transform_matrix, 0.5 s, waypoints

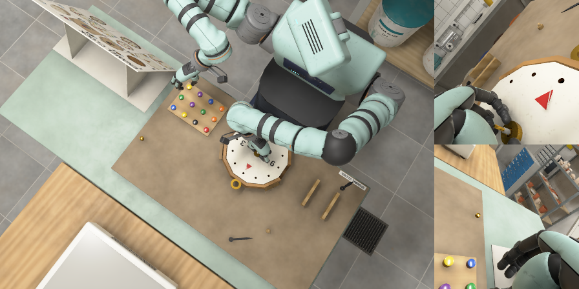R 403 -299 143, 0 0 -100, 76 -65 0, 24, tips 12 21 105, 18 57 105, 3 58 106. L 433 5 45, 0 0 -100, -5 -100 0, 10, tips 15 -22 91, 19 -53 91, 5 -36 60. Base. Camera 753 43 1289, -21 -13 -97, -57 82 1
right matrix: 0.646 0.764 -0.001 0.403 0.764 -0.646 0.001 -0.299 0.000 -0.001 -1.000 0.143; gripper: 0.024; thumb: 0.012 0.021 0.105; index: 0.018 0.057 0.105; middle: 0.003 0.058 0.106
left matrix: 0.999 -0.054 -0.001 0.433 -0.054 -0.999 0.002 0.005 -0.002 -0.002 -1.000 0.045; gripper: 0.010; thumb: 0.015 -0.022 0.091; index: 0.019 -0.053 0.091; middle: 0.005 -0.036 0.060
base: 0.000 0.000 0.000

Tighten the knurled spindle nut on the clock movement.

right matrix: 0.646 0.764 -0.001 0.403 0.764 -0.646 0.001 -0.299 0.000 -0.002 -1.000 0.143; thumb: 0.013 0.021 0.105; middle: 0.004 0.058 0.106
left matrix: 0.563 -0.826 0.000 0.434 -0.826 -0.563 0.002 0.006 -0.001 -0.001 -1.000 0.044; gripper: 0.000; thumb: 0.017 -0.046 0.078; index: 0.019 -0.031 0.076; middle: 0.005 -0.036 0.056
